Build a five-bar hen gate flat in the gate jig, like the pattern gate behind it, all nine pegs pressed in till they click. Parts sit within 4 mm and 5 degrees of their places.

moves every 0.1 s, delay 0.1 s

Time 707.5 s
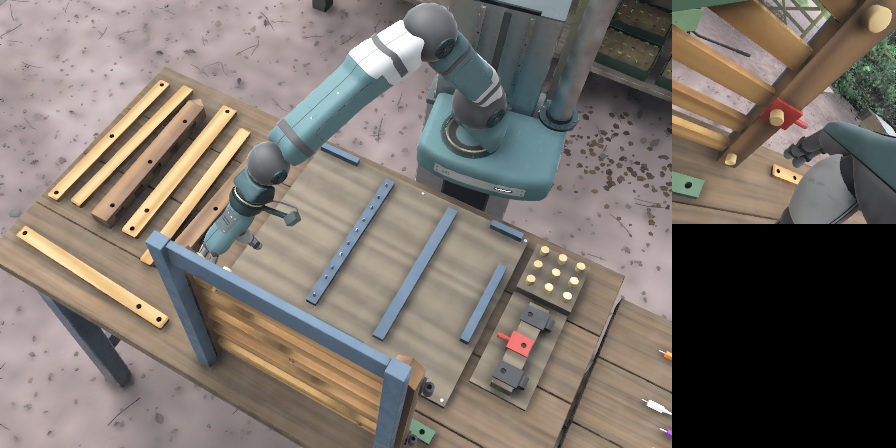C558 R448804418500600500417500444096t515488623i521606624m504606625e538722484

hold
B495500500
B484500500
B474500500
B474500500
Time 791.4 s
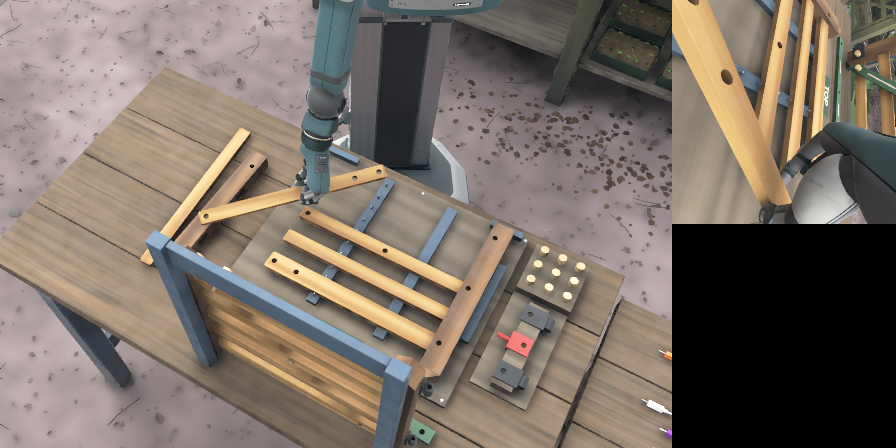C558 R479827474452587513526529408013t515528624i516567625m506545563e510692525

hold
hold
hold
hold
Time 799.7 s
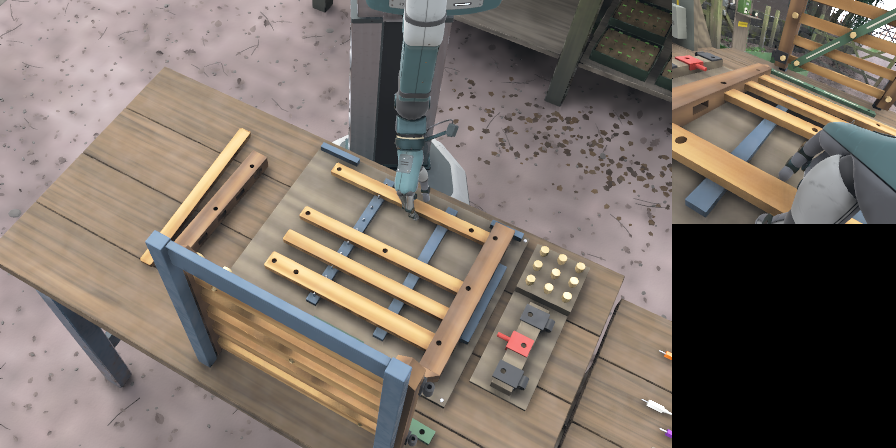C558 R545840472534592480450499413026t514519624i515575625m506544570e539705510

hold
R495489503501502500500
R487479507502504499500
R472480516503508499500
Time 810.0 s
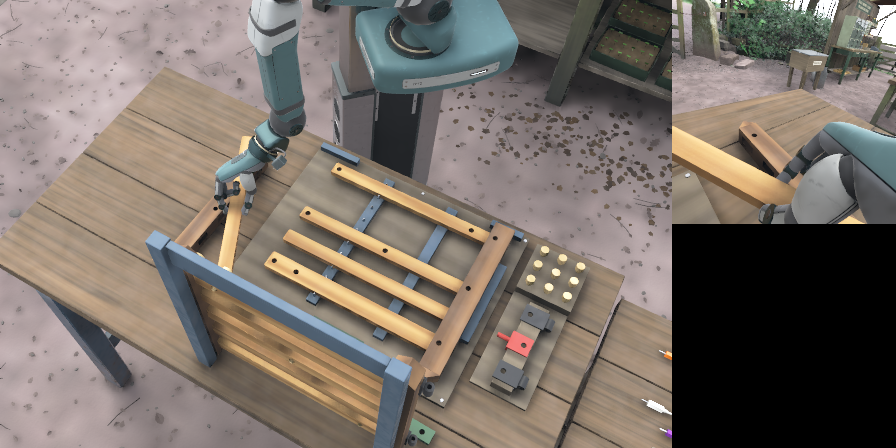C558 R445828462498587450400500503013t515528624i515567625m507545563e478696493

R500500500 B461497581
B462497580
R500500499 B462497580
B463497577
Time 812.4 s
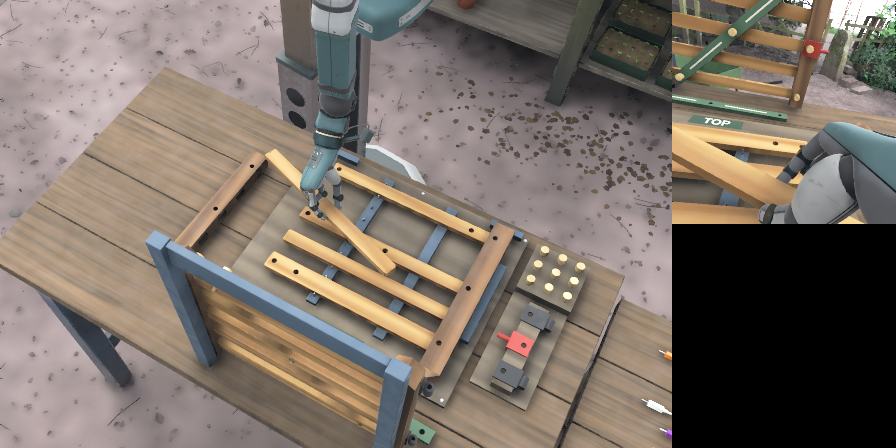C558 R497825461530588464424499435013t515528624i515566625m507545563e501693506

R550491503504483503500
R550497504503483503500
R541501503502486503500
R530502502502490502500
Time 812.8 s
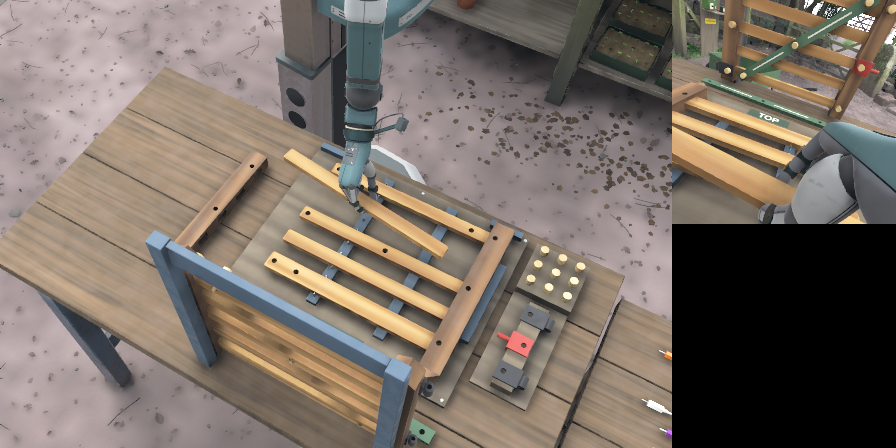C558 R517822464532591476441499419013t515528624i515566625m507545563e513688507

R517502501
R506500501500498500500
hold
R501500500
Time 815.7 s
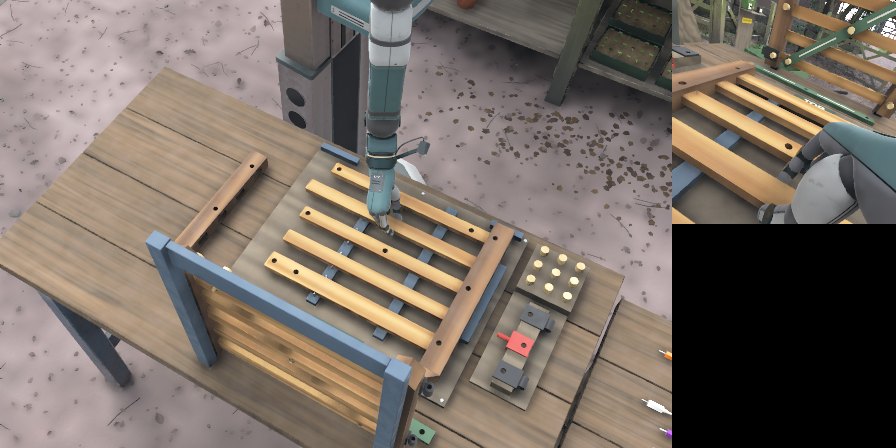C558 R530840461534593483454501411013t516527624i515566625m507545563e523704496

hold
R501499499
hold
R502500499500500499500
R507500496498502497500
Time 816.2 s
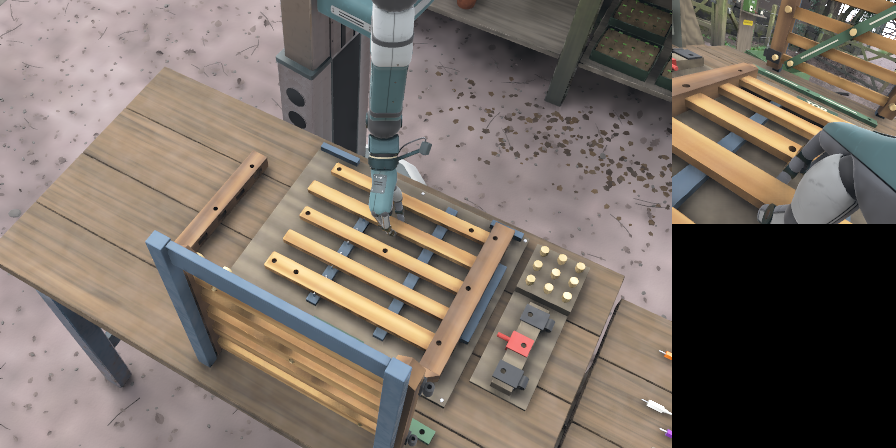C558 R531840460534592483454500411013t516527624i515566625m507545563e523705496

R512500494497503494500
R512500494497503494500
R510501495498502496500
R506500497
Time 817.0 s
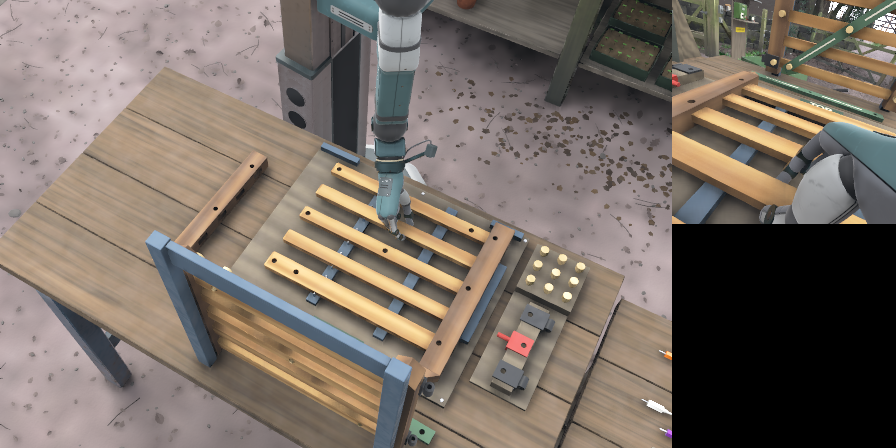C558 R536840457541588477450501413013t514528624i515566625m507545563e527707495

Rt500499500i500501500
Rt501497500i500503500
Rt501495500i500505500
Rt501492500i500508500m500499505
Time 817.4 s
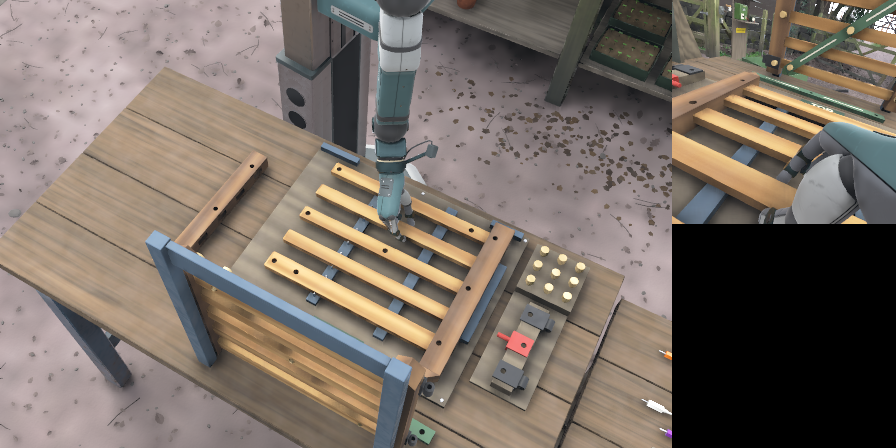C558 R537840457541588477450501413016t513525624i515568625m507545563e527707495

Rt501494500i500505500m500499506
Rt501497500m500500506
R500501500500500500500m500500506
Rm500500505
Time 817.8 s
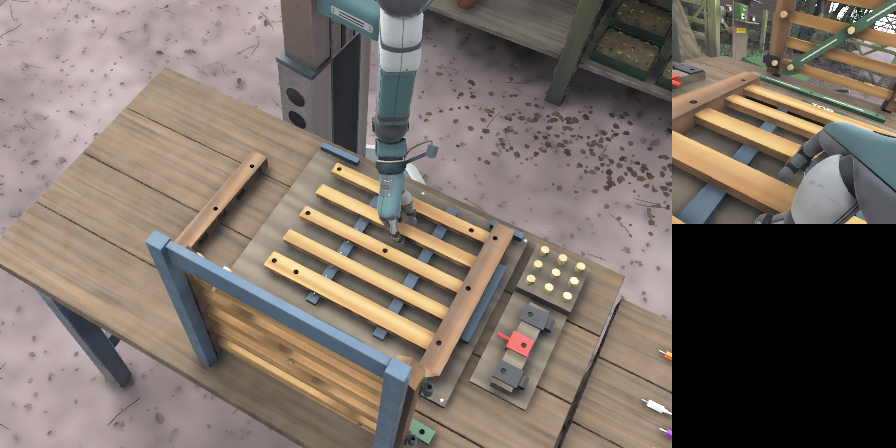C558 R537840457541588477450501413026t515519624i515575625m507544569e527707495

R500500500m500499504
hold
hold
R500492500
R500485500
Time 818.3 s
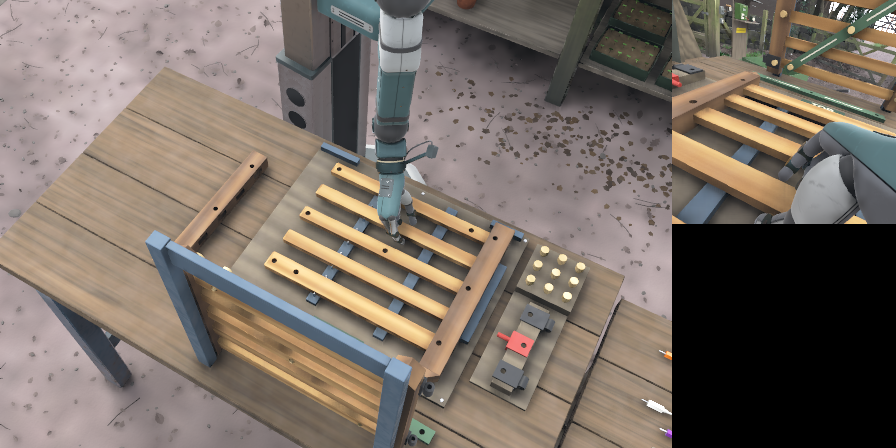C558 R537840457541588477450501413025t515519624i515575625m507543574e527707495

R500484500
R500486500
R500491500
hold
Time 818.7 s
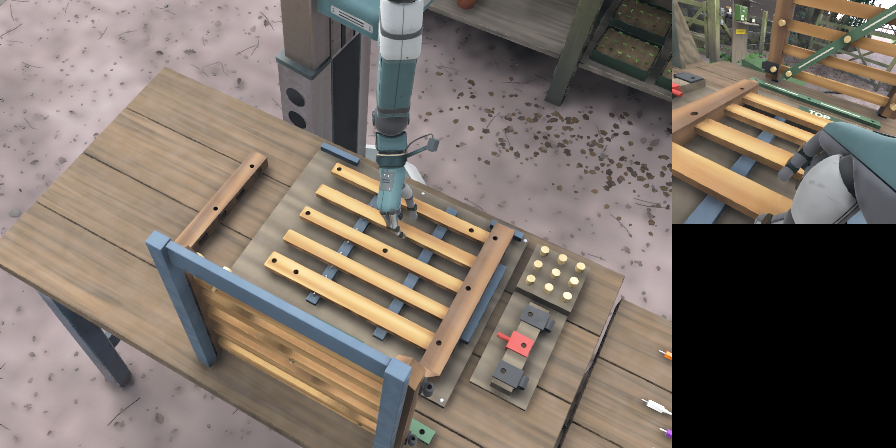C558 R537834457541588477450500413025t515519624i515575625m507543574e527701498

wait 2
Rt500499500i500502500m500500501
Rt500493502i502510502m499501512
Rt500482501i504520501m498515535
Rt500474499i505526499m499537547
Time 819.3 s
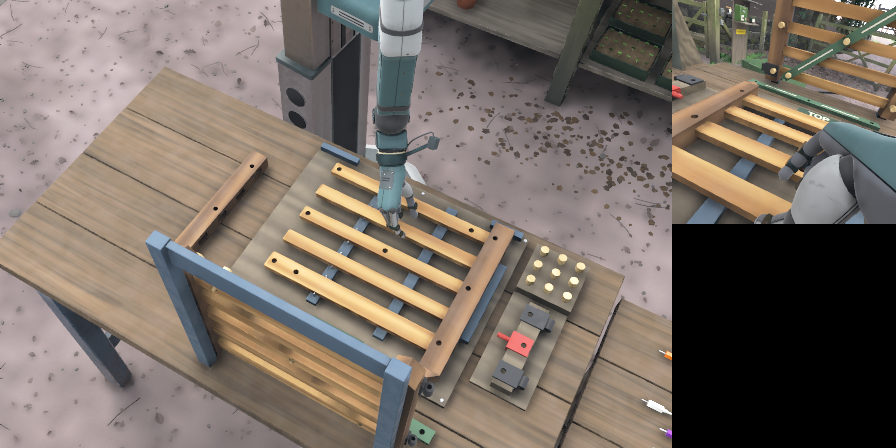C558 R537833457541588477450501413028t515517625i515578626m506543577e527700499

Rt500476498i506518499m501558538
Ri506512498m502544519
Rm501529503
Rm500513499
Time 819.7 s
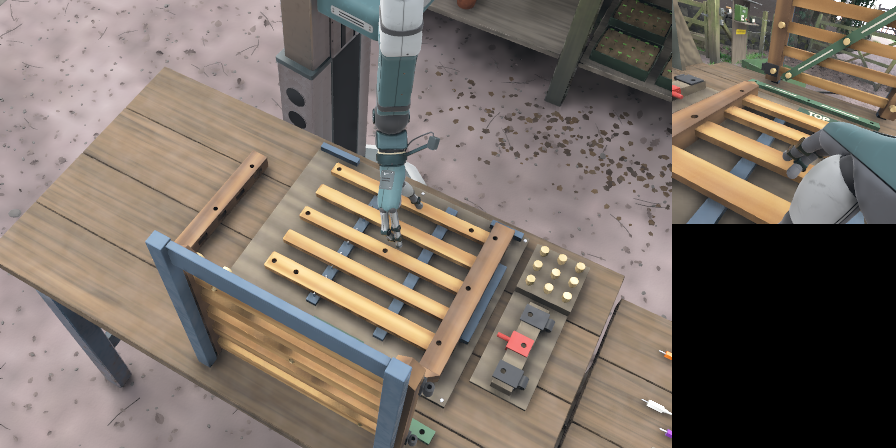C558 R537833457541588477450501413088t515492624i521603625m506587626e527700499

hold
R497500500500501500500t500512501i500493500m500494499
R485499499500504500500t500517502i500488501m500489500
R470499497499508500500t500516501i500488500m500489500
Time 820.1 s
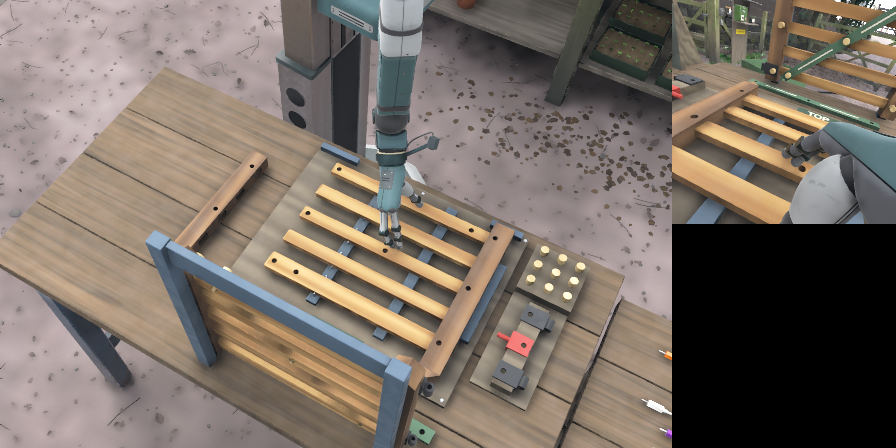C558 R536833457541588477450501413096t515490623i524603625m506604626e526700499

R455498496499512499500t500513500i500489500m500488500
R444498495499514499500t500511500i500489500m500488500
R439498495499515499500t500506500i500490500m500488500
R438498496499515499500t500504500i500496500m500495500
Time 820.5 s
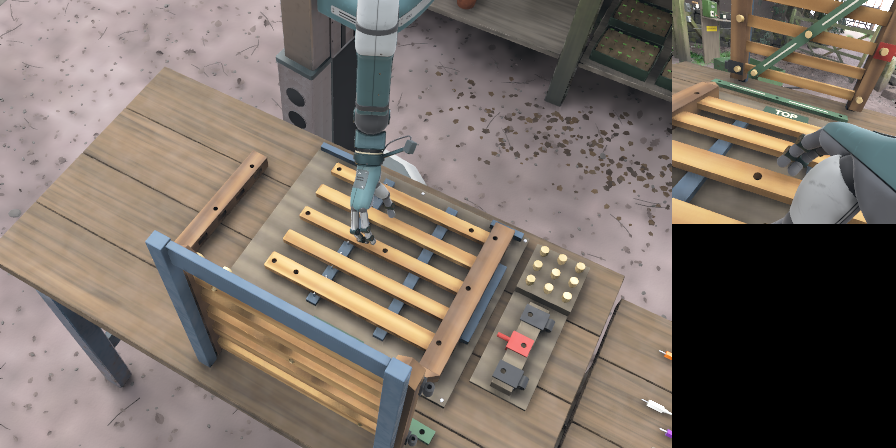C558 R519832455537588470437500423063t515509624i524587626m506588625e515700499

R437498496499515500500t500499500
R437498496499515500500t501513499i499494500m500495499
R437498496499514500500t501500500i500499500m500499500
R437498496498514500500t501516498i499491499m500491498
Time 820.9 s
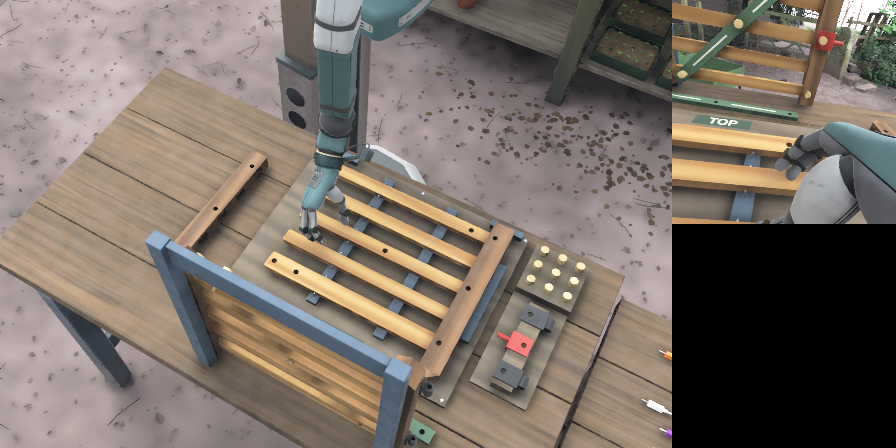C558 R492831452531587461421500439053t515514624i524582626m506582625e500700502

R437498497498513500500t500495500i500501500m501500500
R437498497499512500500m500501500
R438498498499512500500i501504500
R438498500499512500500
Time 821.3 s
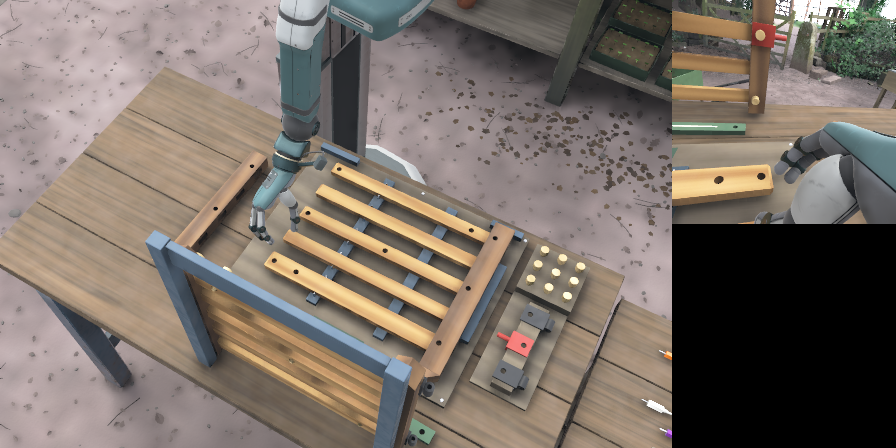C558 R465831450523585453411500455046t516517624i523579625m507579625e487702507

R437498501499511500500
R438498503499511500500
R439499504499510500500
R443498505499510500500
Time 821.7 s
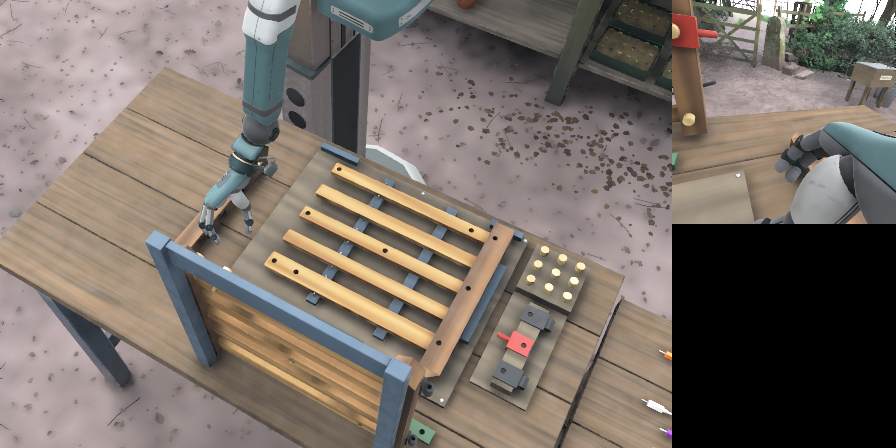C558 R439830450516585449404500471052t515513624i524580625m506580625e476705512

R454499505499508500500
R467499504499505500500
R483499503
R494500503500501501500
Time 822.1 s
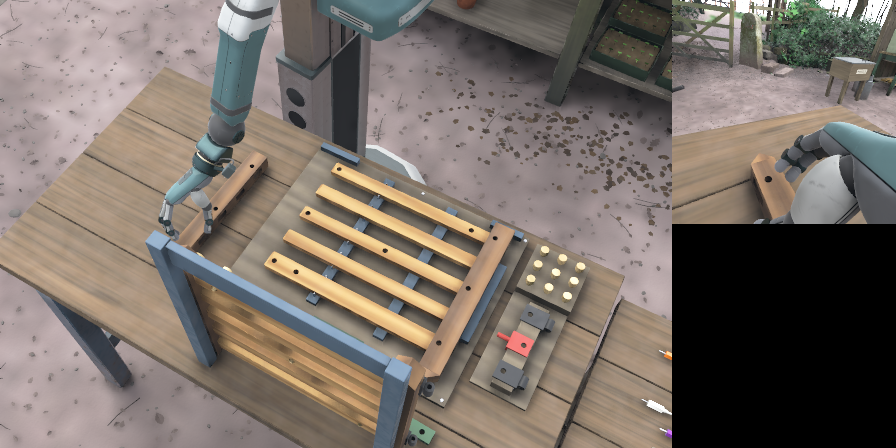C558 R419829451510584446402500482052t515513624i524580625m506580625e469709516

hold
hold
R500500500500500500500 B501500500
B506500499
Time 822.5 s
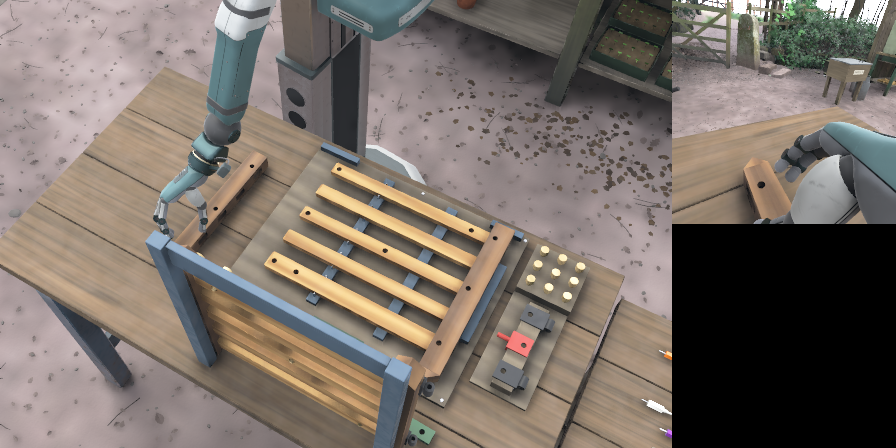C558 R418829452509584446402500483052t515513624i524580625m506580625e468709517

B516500499
B527500498
B537500498
B545500497
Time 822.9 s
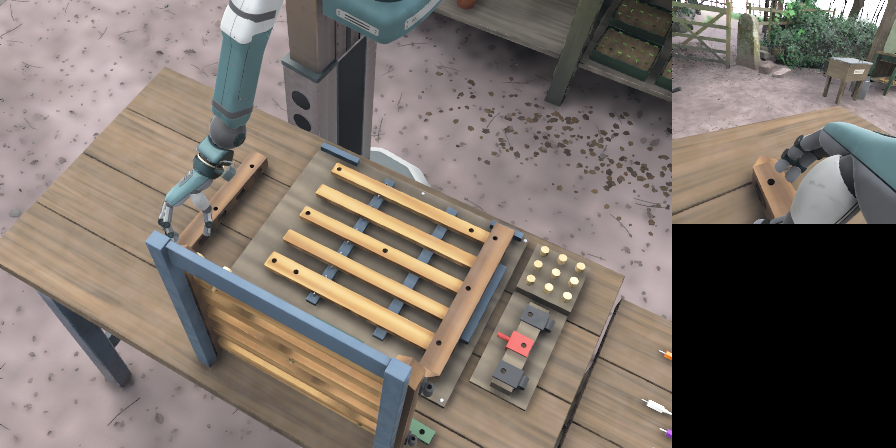C558 R420829449509584446401500483052t515513624i524580625m506580625e473709513

B553500496
B559500495
B564500495
B566500495
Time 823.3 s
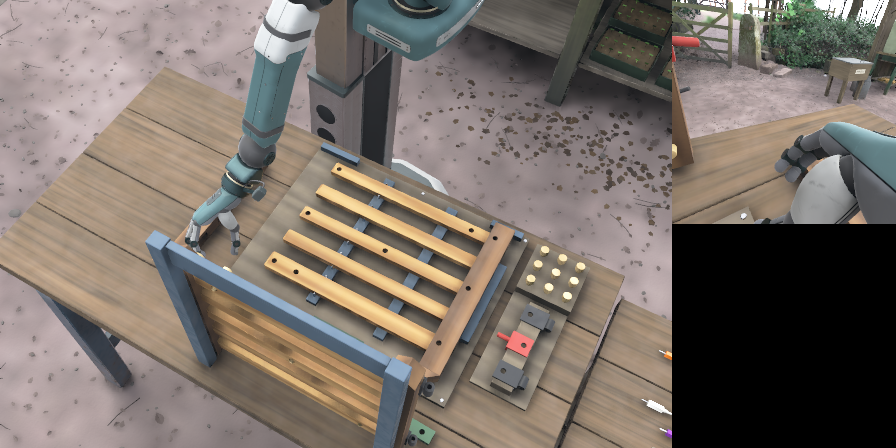C558 R438829436509584446401500484052t515513624i524580625m506580625e490709500

B568500494
B566500494
B564500495
B560500495
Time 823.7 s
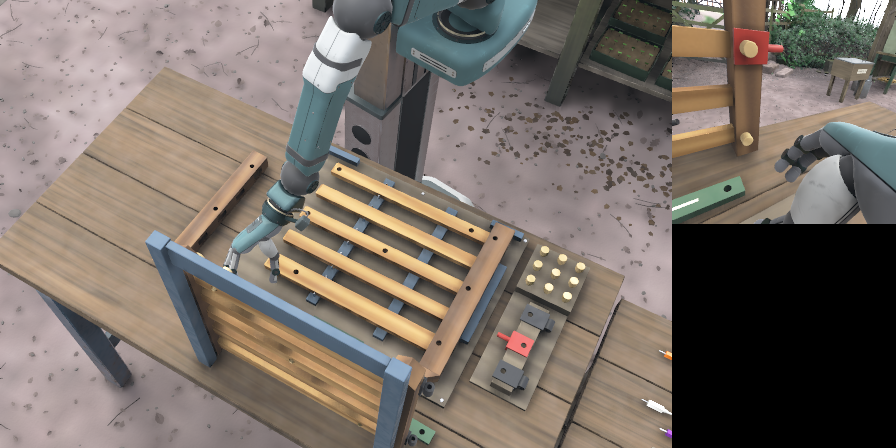C558 R459829419508584446401500486052t515513624i524580625m506580625e512709483

B554500495
B546500496
B537500497
B528500498
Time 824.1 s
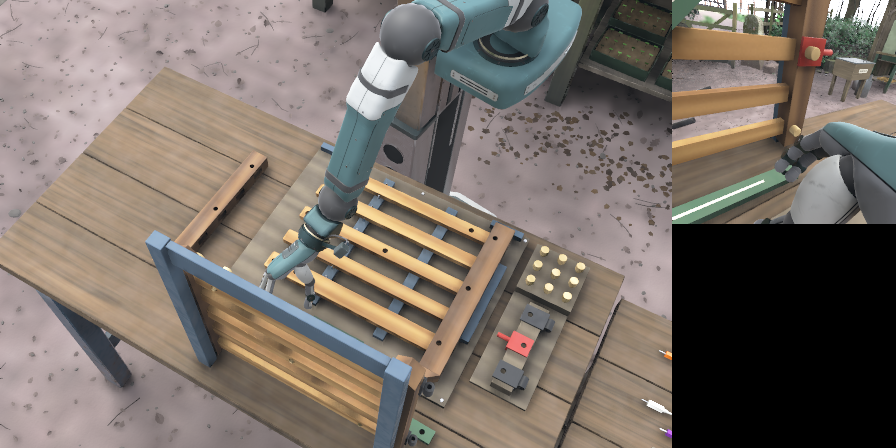C558 R477829405507584446401500487052t515513624i524580625m506580625e530709468

B518500498
hold
B502500494
B503500483
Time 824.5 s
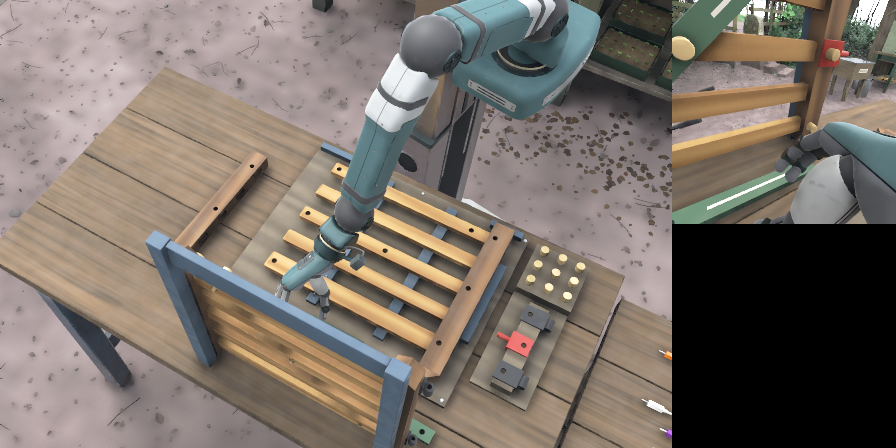C558 R482829400507584446401500487052t515513624i524580625m506580625e536709463

B506500469
B508499457
R500500500 B510499447
R499500502 B512499439
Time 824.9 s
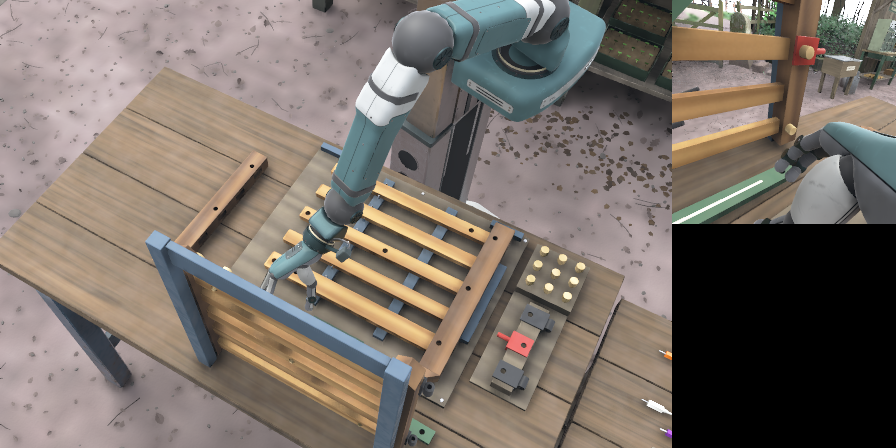C558 R473829408502584445400500496052t515513624i524580625m506580625e532709466

B514499432
R500499500 B515499427
B515499424
B515499423
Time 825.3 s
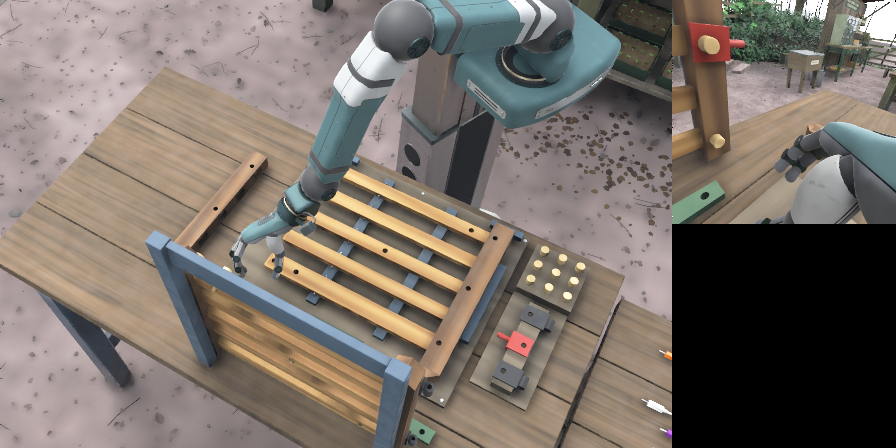C558 R456829429491584446401500516052t515513624i524580625m506580625e525709473

B515499426
B514499429
B513499435
B511499443
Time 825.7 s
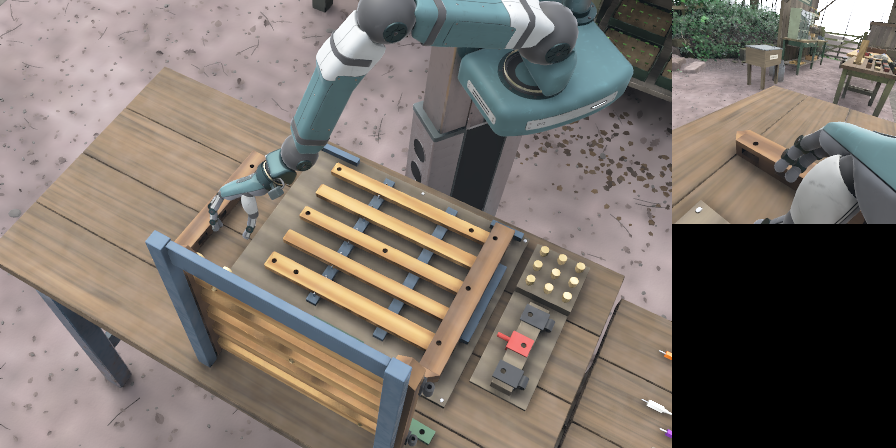C558 R441829455479584450407500538052t515513624i524580625m506580625e519709483

R500500500 B509499453
B507499464
R500500500 B505499477
R500500500 B502499489
